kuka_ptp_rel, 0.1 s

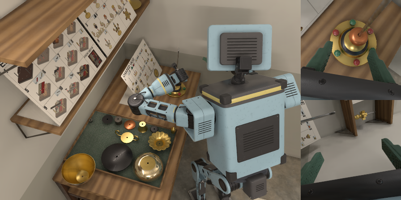R joints 63 26 -33 138 18 -34 -60, 477 -34 341, 62 70 34, -23 -25 94, 110. L joints 103 50 -70 133 51 -88 66, 501 170 137, 60 -12 -79, -20 -98 0, 66. Torso joints 366. Base. Camera -591 700 1274, 64 -21 -74, -32 -95 -1

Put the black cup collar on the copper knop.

L: PTP_REL {A1 -0.61, A2 3.56, A3 1.08, A4 1.13, A5 2.48, A6 0.66, A7 -1.39}
